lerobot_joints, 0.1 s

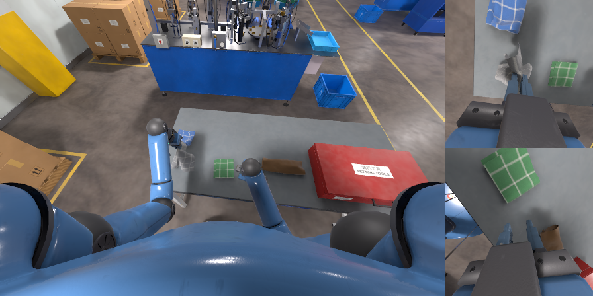R joints -21 -10 120 -6 -93 -51, 411 -111 932, 30 1 -95, 90 -32 29, 33. L joints 6 12 110 7 -109 -10, 531 237 1009, 23 -10 -97, -13 -99 7, 9. Torso joints 771. Base. Head 0 58. Camera 99 0 1682, 53 0 -85, 0 -100 0
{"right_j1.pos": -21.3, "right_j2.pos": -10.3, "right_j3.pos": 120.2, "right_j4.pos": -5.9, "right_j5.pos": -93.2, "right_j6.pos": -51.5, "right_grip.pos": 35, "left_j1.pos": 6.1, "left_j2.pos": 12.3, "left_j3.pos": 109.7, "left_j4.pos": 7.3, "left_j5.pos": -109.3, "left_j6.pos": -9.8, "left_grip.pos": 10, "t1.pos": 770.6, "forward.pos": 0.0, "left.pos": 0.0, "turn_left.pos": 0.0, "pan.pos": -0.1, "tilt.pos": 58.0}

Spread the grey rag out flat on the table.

{"right_j1.pos": -21.3, "right_j2.pos": -10.3, "right_j3.pos": 120.2, "right_j4.pos": -5.9, "right_j5.pos": -93.2, "right_j6.pos": -51.5, "right_grip.pos": 35, "left_j1.pos": 6.1, "left_j2.pos": 12.3, "left_j3.pos": 109.7, "left_j4.pos": 7.3, "left_j5.pos": -109.3, "left_j6.pos": -9.8, "left_grip.pos": 8, "t1.pos": 770.6, "forward.pos": -0.1, "left.pos": -0.2, "turn_left.pos": 0.0, "pan.pos": 0.0, "tilt.pos": 58.0}
